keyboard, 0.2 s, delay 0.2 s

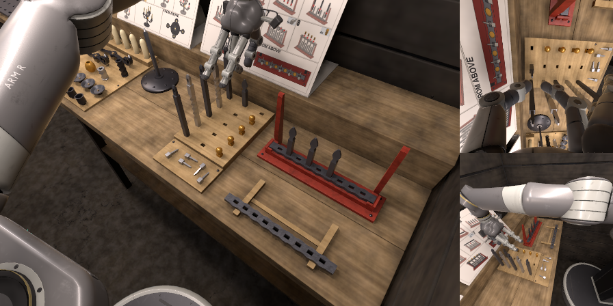R 9 478 694, -5 100 -7, -63 -8 -77, 17, tips 0 -21 176, 30 124 157, 0 19 178, -30 124 157. Base. Camera 668, -5 79 62, 100 6 0

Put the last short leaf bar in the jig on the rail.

> f7 x1
